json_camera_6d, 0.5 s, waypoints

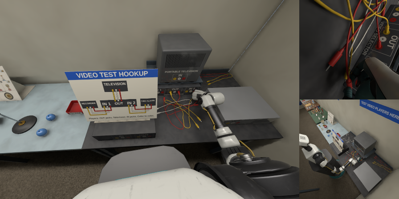R 396 -29 809, 50 -17 85, -86 -8 50, 2, tips 18 34 106, 18 58 108, 7 44 65, -10 42 58, -22 41 53. Base. Head -9 52. Camera 661, 0 -60 -80
{"arm": {"position": [0.396, -0.029, 0.809], "rotation": [0.015, 0.983, 0.185, -0.864, -0.080, 0.497], "gripper": 0.002, "thumb": [0.018, 0.034, 0.106], "index": [0.018, 0.058, 0.108], "middle": [0.007, 0.044, 0.065], "ring": [-0.010, 0.042, 0.058], "little": [-0.022, 0.041, 0.053]}, "base": [0.000, 0.000, 0.000], "head": [-0.151, 0.900]}

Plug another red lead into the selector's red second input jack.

{"arm": {"position": [0.385, -0.038, 0.812], "rotation": [0.352, 0.928, 0.124, -0.839, 0.254, 0.481], "gripper": 0.000, "thumb": [0.018, 0.036, 0.105], "index": [0.019, 0.053, 0.106], "middle": [0.007, 0.044, 0.066], "ring": [-0.010, 0.042, 0.059], "little": [-0.021, 0.040, 0.053]}, "base": [0.000, 0.000, 0.000], "head": [-0.151, 0.900]}
